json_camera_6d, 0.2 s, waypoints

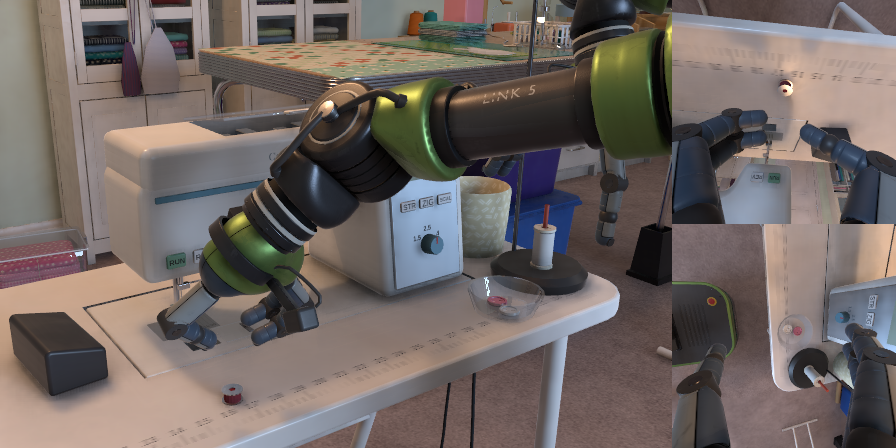R 228 -31 800, -30 86 41, -59 -51 63, 126, tips 0 -75 146, 12 74 147, -12 74 147. L -99 108 699, -27 71 65, -82 18 -54, 31, tips 0 24 128, 12 -24 130, -12 -24 130. Camera 391, 1 -95 -32
{"right": {"position": [0.228, -0.031, 0.800], "rotation": [-0.745, 0.052, -0.665, -0.593, -0.507, 0.625], "gripper": 0.126, "thumb": [0.000, -0.075, 0.146], "index": [0.012, 0.074, 0.147], "middle": [-0.012, 0.074, 0.147]}, "left": {"position": [-0.099, 0.108, 0.699], "rotation": [0.497, 0.681, -0.537, -0.825, 0.179, -0.536], "gripper": 0.031, "thumb": [0.000, 0.024, 0.128], "index": [0.012, -0.024, 0.130], "middle": [-0.012, -0.024, 0.130]}}

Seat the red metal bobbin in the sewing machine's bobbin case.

{"right": {"position": [0.228, -0.031, 0.800], "rotation": [-0.745, 0.052, -0.665, -0.593, -0.507, 0.625], "gripper": 0.126, "thumb": [0.000, -0.075, 0.146], "index": [0.012, 0.074, 0.147], "middle": [-0.012, 0.074, 0.147]}, "left": {"position": [-0.102, 0.136, 0.716], "rotation": [0.497, 0.682, -0.536, -0.825, 0.180, -0.536], "gripper": 0.024, "thumb": [0.000, 0.021, 0.127], "index": [0.012, -0.021, 0.130], "middle": [-0.012, -0.021, 0.130]}}
